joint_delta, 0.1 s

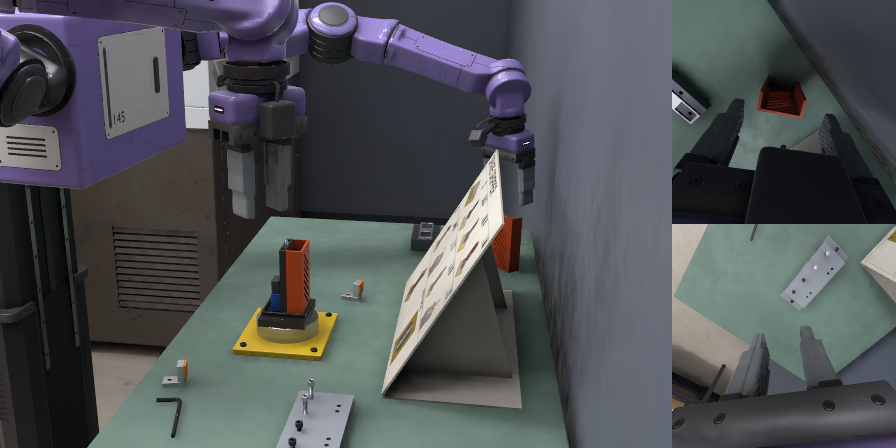R joints 155 58 30 109 87 98 -145, 462 -331 332, 0 0 -100, 54 84 0, 34. L joints 96 30 48 38 96 80 -153, 674 417 155, 8 10 -99, 74 -67 -1, 80. Torso joints 822. Base. Camera 788 -1147 593, -27 91 -31, 96 28 0

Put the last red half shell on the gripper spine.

R500500500500500500500500 L485493505487502487503500 B500500500
